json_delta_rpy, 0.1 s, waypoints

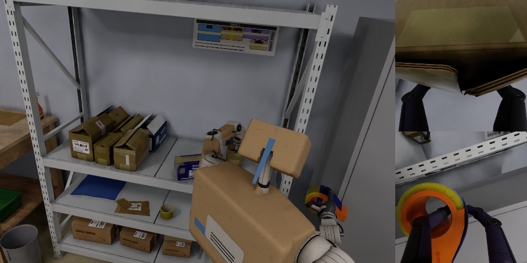R 446 17 246, 75 66 7, 16 -29 94, 20, tips 0 -22 145, 0 14 147. L 553 710 111, 46 54 -70, -76 65 0, 97, tips 0 60 146, 0 -54 147. Base. Camera -600 -496 976, 52 74 -43, 84 -54 7

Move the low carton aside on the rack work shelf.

{"right": {"position": {"x": 0.9, "y": 0.5, "z": 1.5}, "rotation": {"roll": 0.0, "pitch": -0.1, "yaw": 0.0}, "grip": 0.04, "thumb": {"thumb_x": 0.0, "thumb_y": 29.0, "thumb_z": -13.1}, "index": {"index_x": 0.0, "index_y": -36.7, "index_z": -21.4}}, "left": {"position": {"x": 0.0, "y": 0.0, "z": 10.0}, "rotation": {"roll": -0.5, "pitch": 0.1, "yaw": -0.1}, "grip": 0.65, "thumb": {"thumb_x": 0.0, "thumb_y": -16.3, "thumb_z": 1.7}, "index": {"index_x": 0.0, "index_y": 30.9, "index_z": -2.0}}}
